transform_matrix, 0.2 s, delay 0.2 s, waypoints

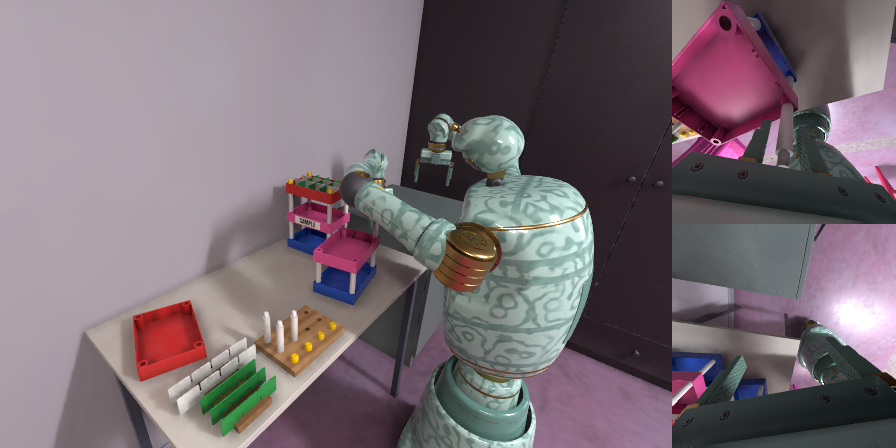R 398 -384 302, 0 0 -100, -94 -34 0, 110. L 454 -59 210, -24 18 -95, -58 -81 0, 36. Base. Camera -13 863 679, 52 -75 -42, -81 -58 4
right matrix: 0.344 -0.939 -0.003 0.398 -0.939 -0.344 0.005 -0.384 -0.005 0.001 -1.000 0.302; gripper: 0.110
left matrix: 0.774 -0.585 -0.243 0.454 -0.558 -0.811 0.175 -0.059 -0.300 0.000 -0.954 0.210; gripper: 0.036
base: 0.000 0.000 0.000

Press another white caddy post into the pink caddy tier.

right matrix: 0.349 -0.937 0.003 0.398 -0.937 -0.349 0.004 -0.384 -0.003 -0.005 -1.000 0.302
left matrix: 0.772 -0.586 -0.244 0.455 -0.558 -0.810 0.182 -0.059 -0.304 -0.004 -0.953 0.222
